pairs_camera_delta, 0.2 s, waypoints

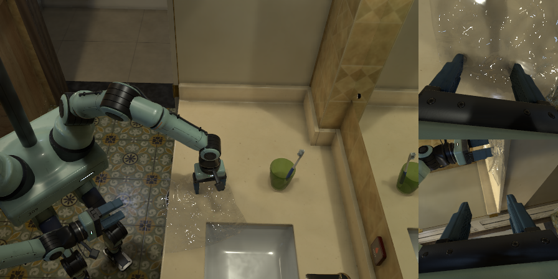R -287 222 1267, 78 -40 48, -9 69 72, 60. L 0 165 1380, -1 64 77, -98 13 -12, 78. Camera 1961, 1 -64 -77

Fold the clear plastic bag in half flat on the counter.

R: position x=+0 y=+0 z=+0 | L: position x=-6 y=+8 z=-3 rotation rx=+0.0 ry=-2.2 rz=-2.7 grip=+1
